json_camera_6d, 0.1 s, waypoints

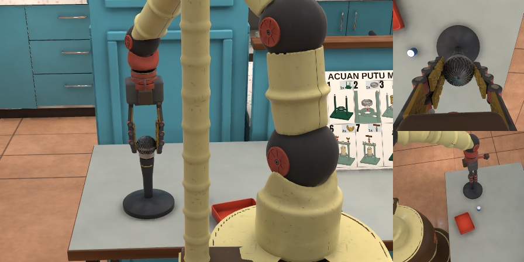R -130 34 1549, 0 91 42, -99 6 -14, 50. Camera 855, 0 -91 -41
{"arm": {"position": [-0.130, 0.034, 1.549], "rotation": [0.148, 0.415, -0.898, -0.989, 0.059, -0.135], "gripper": 0.050}}

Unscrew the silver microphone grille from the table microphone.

{"arm": {"position": [-0.130, 0.033, 1.549], "rotation": [0.146, 0.415, -0.898, -0.989, 0.060, -0.134], "gripper": 0.075}}
